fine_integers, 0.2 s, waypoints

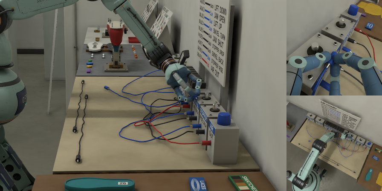R 675 -221 904, 38 -84 -38, -91 -27 -31, 10, tips 0 -15 146, 7 4 144, -12 8 147. Base. Camera 401 -1763 1344, 7 96 -28, 100 -6 2
67472,-22109,90431,16884,-15583,14235,961,0,-1535,14647,748,408,14400,-1190,837,14680,0,0,0

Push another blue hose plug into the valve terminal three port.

67784,-22050,90031,16898,-15578,14232,1339,0,-1684,14658,948,508,14400,-1399,898,14679,-11,2,0
